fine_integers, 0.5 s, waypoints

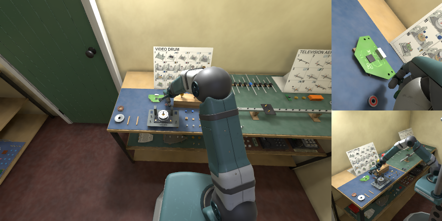R 609 283 29, -6 -3 -100, 90 44 -7, 34, tips 15 10 116, 16 76 108, 6 43 75. Base. Head 10 53. Camera 13 186 729, 59 11 -80, 18 -98 0
60893,28296,2858,-16480,-26327,875,3417,1542,1034,11631,1611,7564,10830,570,4339,7476,0,0,0,1769,9230

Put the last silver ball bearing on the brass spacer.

60989,28009,2237,-16780,-26659,-177,1403,1671,2373,10552,1778,6477,10604,620,4337,7274,0,0,0,1740,9226
